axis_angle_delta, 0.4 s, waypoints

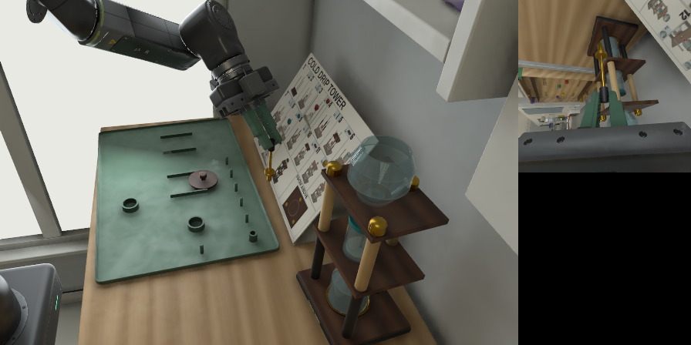R 590 113 300, 37 -62 -69, 89 46 7, 12. Base. Camera 416 -498 734, 19 76 -62, 97 -22 3

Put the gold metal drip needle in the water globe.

position: 2.4 -5.5 12.4; rotation: -0.19 -0.22 0.96 25.0; gripper: 0.0
base: 0.0 0.0 0.0
